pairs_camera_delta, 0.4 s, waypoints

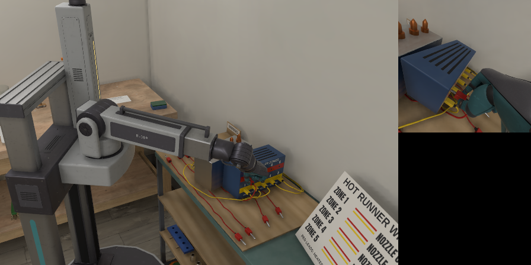R 201 193 1549, -14 77 62, 82 -27 51, 0, tips 15 40 122, 15 65 123, 7 33 70, -8 29 63, -17 31 56. Base. Camera 1884, 1 -88 -48

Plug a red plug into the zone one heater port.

position x=-5 y=-3 z=+6 rotation rx=+0.1 ry=-0.1 rz=+0.0 grip=+1 thumb thumb_x=+7 thumb_y=+39 thumb_z=-26 index index_x=+9 index_y=-44 index_z=-22 middle middle_x=+0 middle_y=+0 middle_z=+0 ring ring_x=-1 ring_y=+0 ring_z=+0 little little_x=+1 little_y=+0 little_z=+0 | base forward=+0 left=+0 turn_left=+0.0
